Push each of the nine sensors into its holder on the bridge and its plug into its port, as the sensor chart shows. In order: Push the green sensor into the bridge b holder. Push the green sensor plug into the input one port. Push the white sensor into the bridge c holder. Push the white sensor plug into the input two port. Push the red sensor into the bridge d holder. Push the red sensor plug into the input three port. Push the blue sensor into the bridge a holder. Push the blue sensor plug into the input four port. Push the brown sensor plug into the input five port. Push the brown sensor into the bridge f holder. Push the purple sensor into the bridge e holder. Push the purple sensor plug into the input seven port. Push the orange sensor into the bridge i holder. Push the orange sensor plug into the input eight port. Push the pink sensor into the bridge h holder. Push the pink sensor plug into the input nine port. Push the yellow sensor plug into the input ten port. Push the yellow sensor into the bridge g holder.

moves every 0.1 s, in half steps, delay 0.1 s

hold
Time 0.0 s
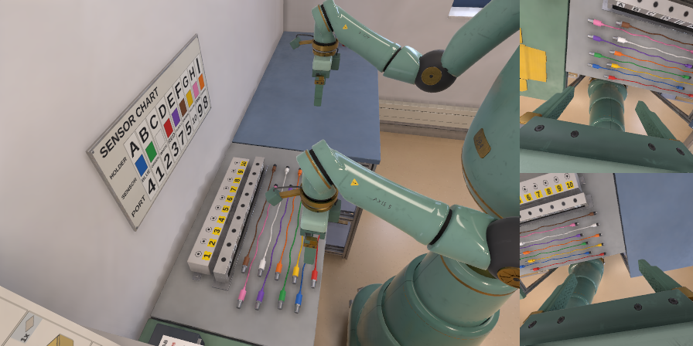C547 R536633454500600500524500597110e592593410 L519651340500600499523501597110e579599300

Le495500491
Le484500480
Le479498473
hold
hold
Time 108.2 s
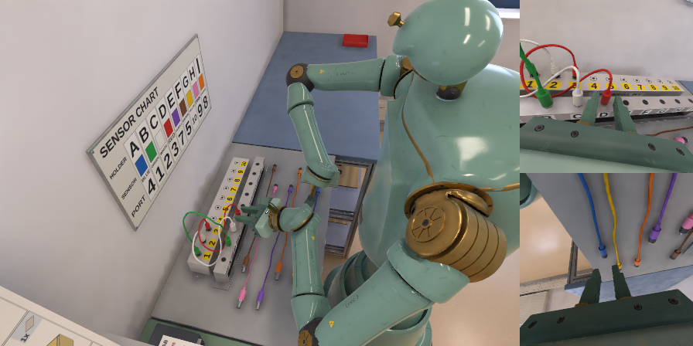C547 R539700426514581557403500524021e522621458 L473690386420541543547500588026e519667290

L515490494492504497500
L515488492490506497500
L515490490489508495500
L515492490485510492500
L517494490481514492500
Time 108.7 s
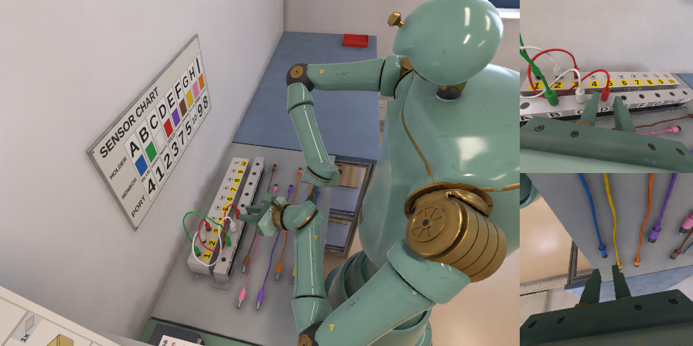C547 R539700426514581557403500524021e522621458 L477687384424548544552505585026e518666288

L520498486477514491500e479480491
L523500481475516491500
L523500477475516489500
L526502471473518489500
L529502463473518489500
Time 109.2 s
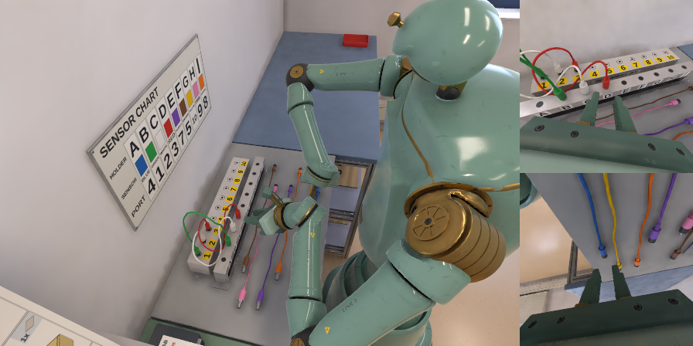C547 R539700426514581557403500524021e522621457 L482687379434563542564517575026e514660284

L530502453471518486500
L531504447471516486500
L531506445471518488500
L531506443471518488496
L531504441471518486500
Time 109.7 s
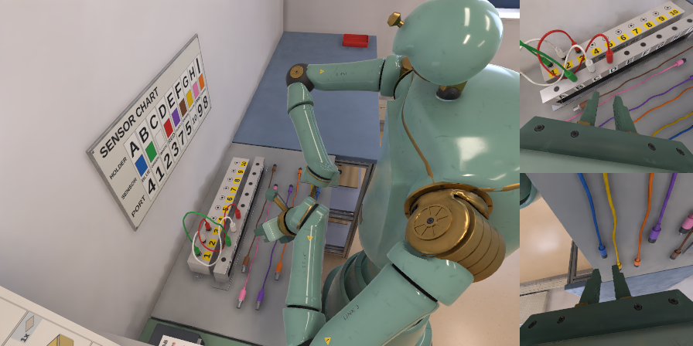C547 R539700426514581557403500524021e522621458 L490688367449579534578526557025e512654276

L532504439469518486500e489464471
L529504441469518486500
L527504445471518486500
L526506451471518488500
L525510457471518488500
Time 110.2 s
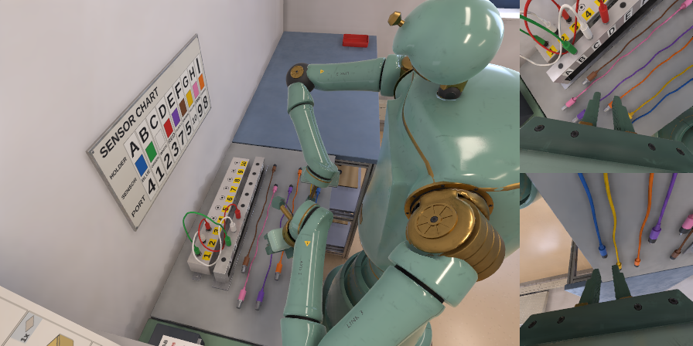C547 R539700426514581557403500524021e522621457 L498689352463591519589528535022e510646270

L523510462471518488500
L520508466469516486500
L518508468469516488500
L518510470471518488500
L518510470473516489500
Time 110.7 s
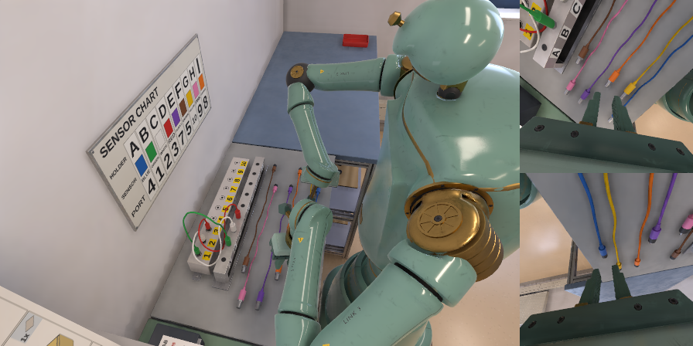C547 R539700426514581557403500524021e522621457 L504691343475597499596525513022e506642272

L518510472473516489500
L515510474475516489500
L515510476475516489500
L515510478477514489500
L515512480477514491500
